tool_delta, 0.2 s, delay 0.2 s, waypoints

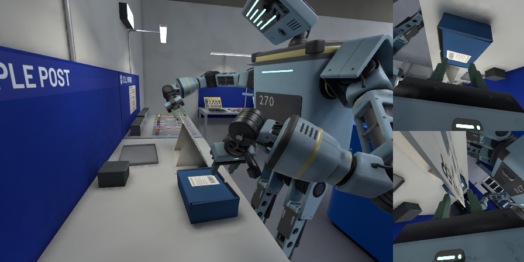R -88 199 1116, 45 62 -64, 86 -49 13, 40. L 91 269 556, -15 82 56, -97 0 -26, 50. Base. Camera 460, 1 25 97, 100 -3 0

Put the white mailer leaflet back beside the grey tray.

R454518444500500500530 L500500500500500499500 B500500500
